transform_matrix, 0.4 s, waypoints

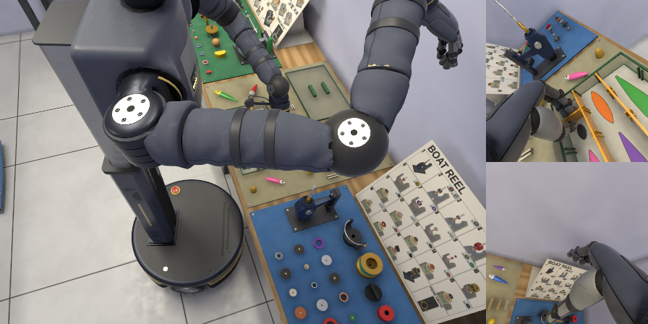R 592 -9 1304, 0 0 -100, 100 0 0, 96, tips 15 -12 123, 21 106 124, 4 106 125, -13 107 122, -28 104 102. L 369 90 802, 1 -2 -100, -28 96 -2, 10, tips 15 -35 125, 24 -60 125, 6 -59 125, -10 -42 57, -22 -41 52. Base. Camera 225 -563 1764, 2 53 -85, 100 1 3
right matrix: 0.000 1.000 0.000 0.592 1.000 0.000 0.000 -0.009 0.000 0.000 -1.000 1.304; gripper: 0.096; thumb: 0.015 -0.012 0.123; index: 0.021 0.106 0.124; middle: 0.004 0.106 0.125; ring: -0.013 0.107 0.122; little: -0.028 0.104 0.102
left matrix: -0.960 -0.279 0.007 0.369 -0.279 0.960 -0.021 0.090 -0.001 -0.022 -1.000 0.802; gripper: 0.010; thumb: 0.015 -0.035 0.125; index: 0.024 -0.060 0.125; middle: 0.006 -0.059 0.125; ring: -0.010 -0.042 0.057; little: -0.022 -0.041 0.052
base: 0.000 0.000 0.000

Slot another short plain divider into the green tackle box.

left matrix: -0.960 -0.278 0.008 0.369 -0.278 0.960 -0.021 0.090 -0.001 -0.022 -1.000 0.806; gripper: 0.012; thumb: 0.015 -0.034 0.125; middle: 0.006 -0.060 0.125; ring: -0.010 -0.041 0.063; little: -0.021 -0.040 0.057
